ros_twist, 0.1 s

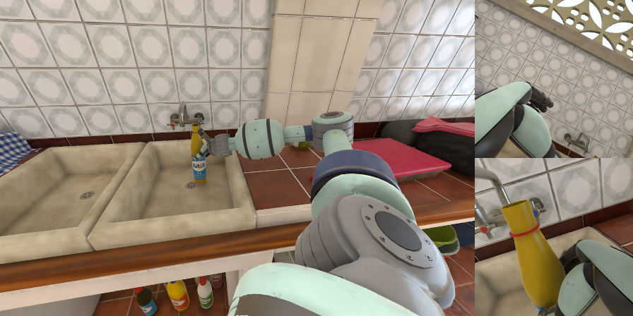R 611 -507 895, 71 24 -66, 33 -94 0, 52, tips 14 14 124, 21 81 126, 3 80 126, -13 74 121. L 551 78 1181, -9 -96 -25, -89 19 -42, 96, tips 15 12 123, 21 -106 124, 4 -106 125, -13 -107 122. Camera 101 -74 1273, 49 -70 -52, -81 -58 1

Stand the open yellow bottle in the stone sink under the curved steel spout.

right_twist: {linear: {x: 0.009, y: -0.003, z: -0.006}, angular: {x: 0.00, y: 0.00, z: 0.00}}
right_gripper: {position: 0.038}
right_thumb: {thumb_x: 0.000, thumb_y: 0.000, thumb_z: 0.000}
right_index: {index_x: 0.000, index_y: 0.000, index_z: 0.000}
right_middle: {middle_x: 0.000, middle_y: 0.000, middle_z: 0.000}
right_ring: {ring_x: 0.000, ring_y: 0.000, ring_z: 0.000}
left_twist: {linear: {x: 0.000, y: 0.000, z: 0.000}, angular: {x: 0.00, y: 0.00, z: 0.00}}
left_gripper: {position: 0.096}
left_thumb: {thumb_x: 0.000, thumb_y: 0.000, thumb_z: 0.000}
left_index: {index_x: 0.000, index_y: 0.000, index_z: 0.000}
left_middle: {middle_x: 0.000, middle_y: 0.000, middle_z: 0.000}
left_ring: {ring_x: 0.000, ring_y: 0.000, ring_z: 0.000}
